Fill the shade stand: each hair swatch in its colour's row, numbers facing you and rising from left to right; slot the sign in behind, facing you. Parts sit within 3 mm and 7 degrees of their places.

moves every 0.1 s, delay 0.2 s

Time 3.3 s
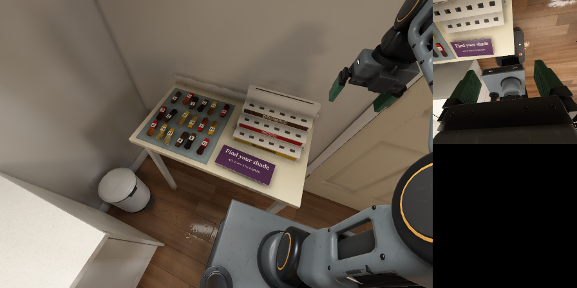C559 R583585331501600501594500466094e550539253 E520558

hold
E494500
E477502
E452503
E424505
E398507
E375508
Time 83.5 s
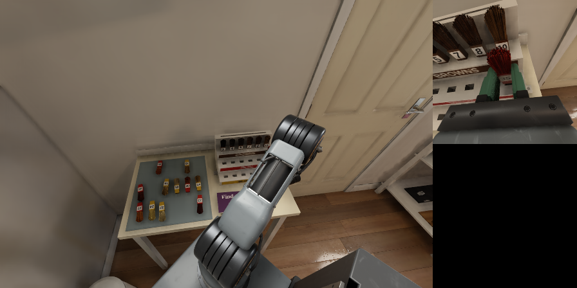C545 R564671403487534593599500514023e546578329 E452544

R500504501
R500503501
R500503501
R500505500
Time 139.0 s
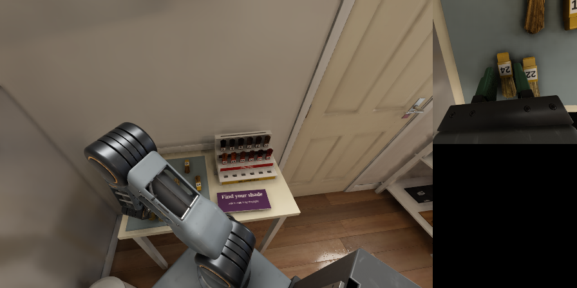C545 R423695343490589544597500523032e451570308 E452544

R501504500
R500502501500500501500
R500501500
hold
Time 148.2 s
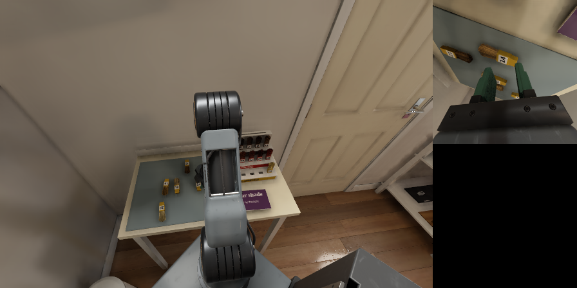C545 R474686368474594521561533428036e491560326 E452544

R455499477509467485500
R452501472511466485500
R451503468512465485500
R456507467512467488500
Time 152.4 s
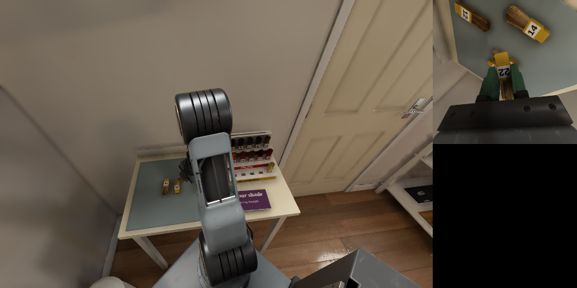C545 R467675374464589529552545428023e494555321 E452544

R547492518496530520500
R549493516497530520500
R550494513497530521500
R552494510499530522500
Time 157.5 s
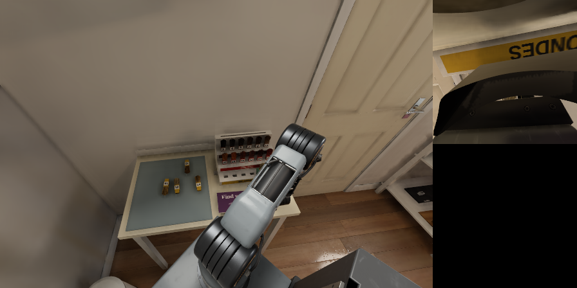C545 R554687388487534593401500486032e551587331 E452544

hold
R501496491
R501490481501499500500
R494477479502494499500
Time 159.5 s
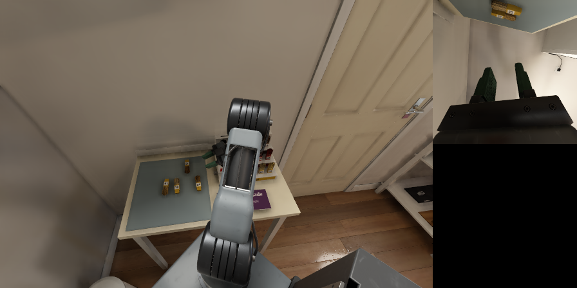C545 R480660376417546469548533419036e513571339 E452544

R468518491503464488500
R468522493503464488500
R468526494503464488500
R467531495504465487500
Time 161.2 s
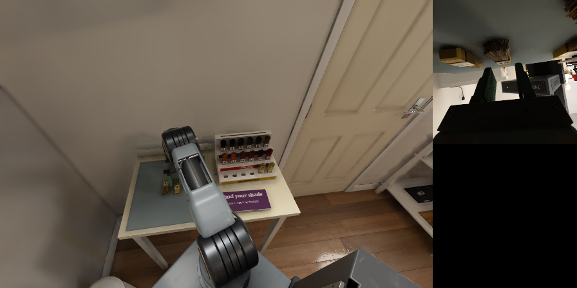C545 R448693370515570430598500521036e469603348 E452544

R500505500
hold
hold
R500500500
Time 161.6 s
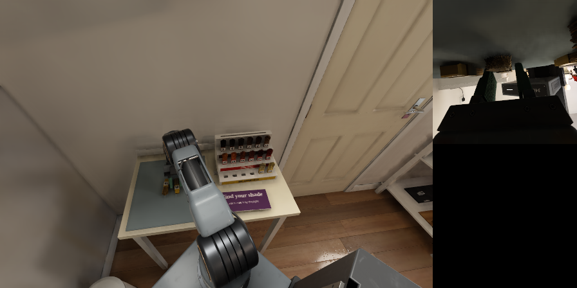C545 R448696370515570430598500521027e469605349 E452544

hold
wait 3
R500490500
R502479498501500499500
R511471493503501499500
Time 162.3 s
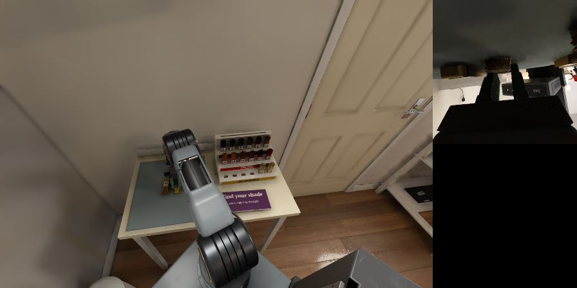C545 R448696369515570430598500521023e469604348 E452544

R522468488506502499500
R538473492511503498500
R552482498516503497500
R560489503518504496500
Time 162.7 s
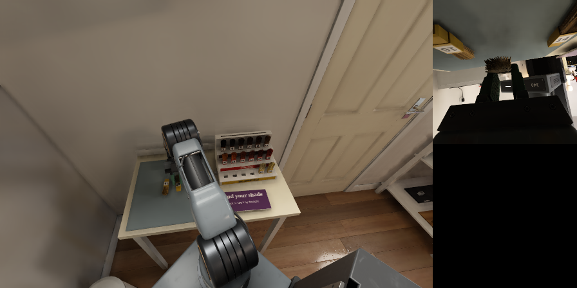C545 R455683366515575435598497519023e475584343 E452544

R561495506519504496500
R562499509520502497500
R562501510521501497500
R562502510523501497500
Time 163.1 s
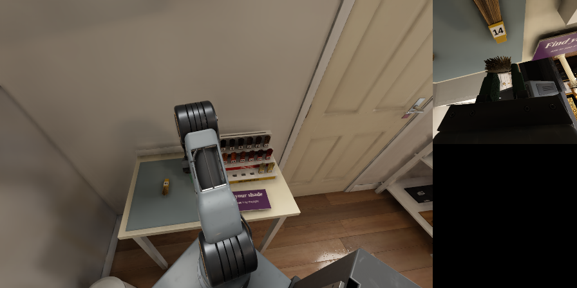C545 R481679368515589457599489511023e489569336 E452544

R562502510524500498500
R562501511525499499500
R561500512527498501500
R558499512530496503500
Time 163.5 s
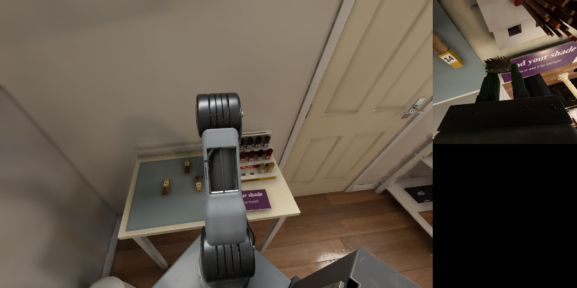C545 R508680373517598490599484505023e503561329 E452544

R555497512533494504500
R546495511533493507500
R536494512532492510500
R526498513528493510500
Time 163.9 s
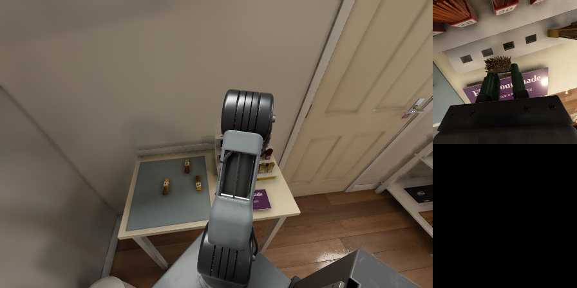C545 R533680378510593536599488505023e519558323 E452544

R518504513522494509500
R510508512514496506500
R504511509507499503500
R501507506503500501500
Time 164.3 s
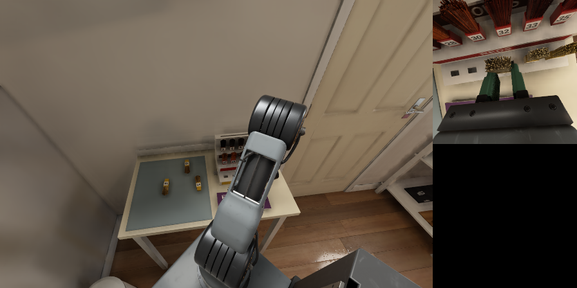C545 R543680383492573568599499513023e532565325 E452544

hold
hold
hold
R500501500
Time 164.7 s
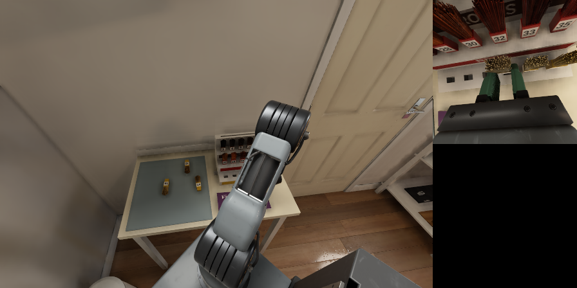C545 R543682385490570571599500514023e534567327 E452544

R500502499
R500503498
hold
R500502499
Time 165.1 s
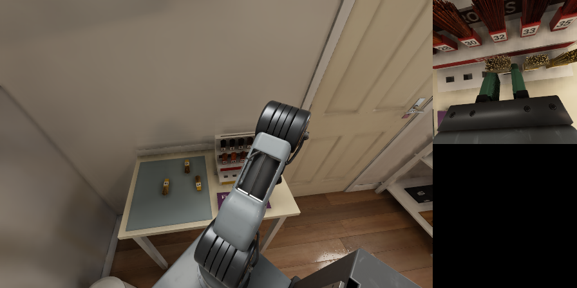C545 R543683385490570571599500514023e534568328 E452544

R500504500
R501505500
R500505500
R500505500
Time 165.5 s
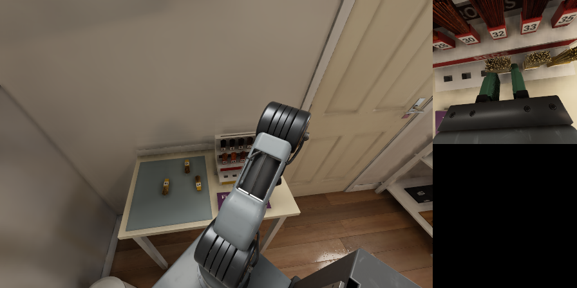C545 R543685385490570571599500514023e535569329 E452544

R500506500
R500505500
R500505499
R500504499500500500515
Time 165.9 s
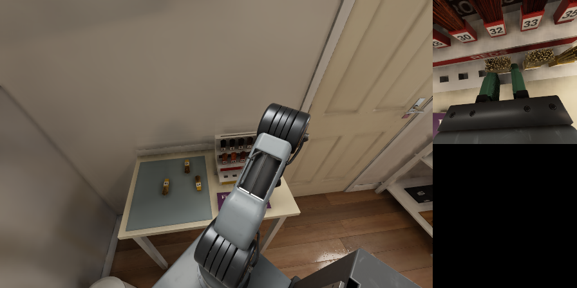C545 R543687385490570571599500514023e536571330 E452544

R500502500500500500509
hold
hold
hold
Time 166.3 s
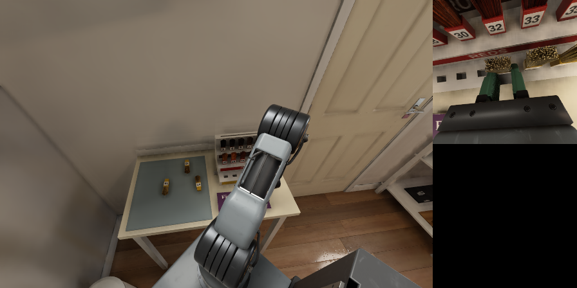C545 R543688385490570571599500514028e536572331 E452544

hold
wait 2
R501493493
R499486486
R486481483498500499500
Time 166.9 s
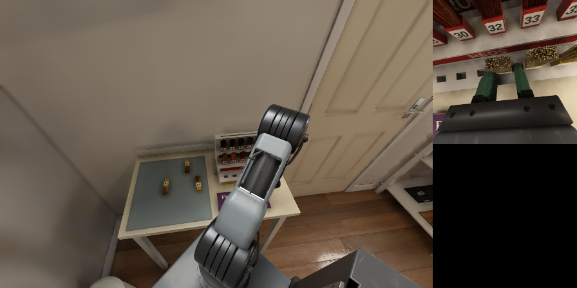C545 R544687384490570571599500514032e536571329 E452544

R471480484497500498504
R456485486496500495500
R449492488495501493500
R450497492494502491500
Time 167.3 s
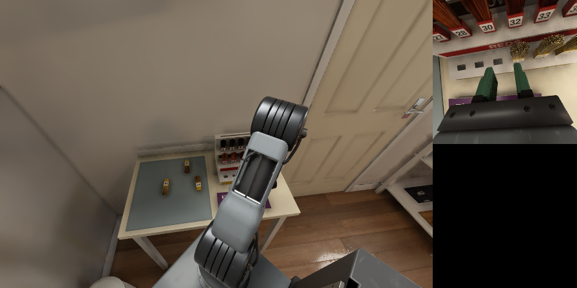C545 R532679377493573568599496514036e526561324 E452544

R456498495494502489500
R461500496494503490500
R462502496494504491500
R460504498493504493500
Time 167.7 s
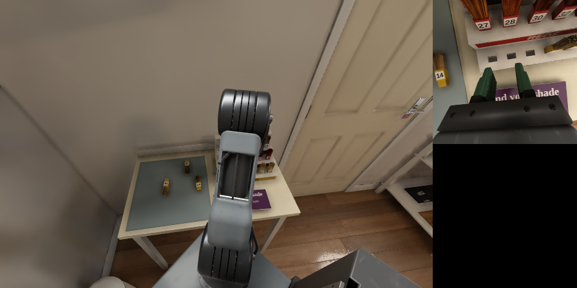C545 R511678374507579561598483511036e507557324 E452544

R457504500493504495500
R452505501494504498500
R446507501494504501500
R443508501494503503500
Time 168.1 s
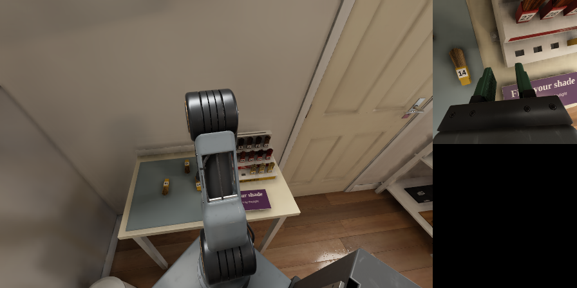C545 R492680373517583553597476508036e490558323 E452544

R442508501494502505500
R442508500495502507500
R441509499495502508500
R441510499496501509500
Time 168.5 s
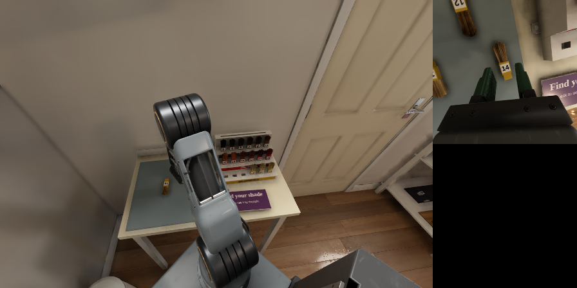C545 R466684373513589545598483506036e477562323 E452544

R444511499496501509500
R452511500497501508500
R461512502498500507500
R475512504498500505500
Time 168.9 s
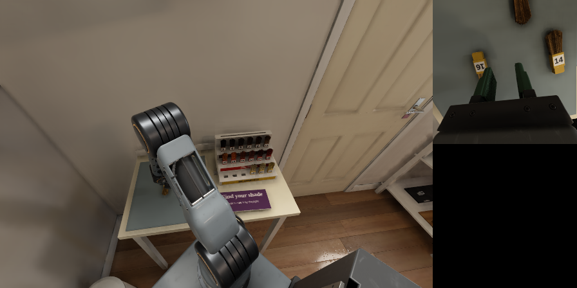C545 R441688372502592539600495506036e466568323 E452544

R487511505
R495507503
R499502501500500501500
hold
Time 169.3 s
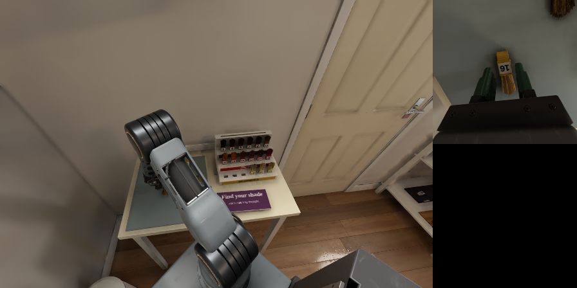C545 R433693373499593537600499506036e462573325 E452544

hold
R501506500
R501511500
R500510501499500501500
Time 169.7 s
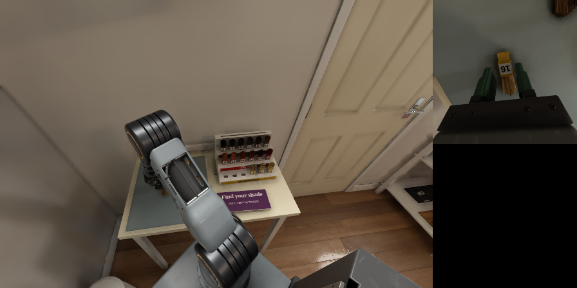C545 R433694373498593537600500506036e461573326 E452544

R500507501499500501478
R501504500500500500500
R500502500
hold
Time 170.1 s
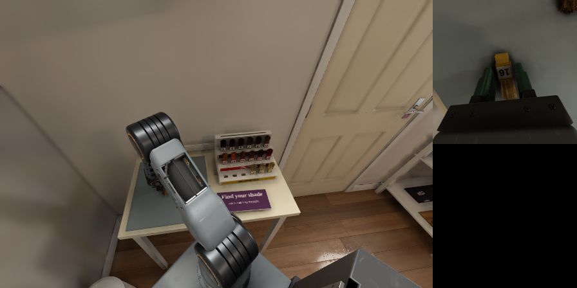C545 R433697373497593537600501506036e460576327 E452544

hold
hold
hold
hold
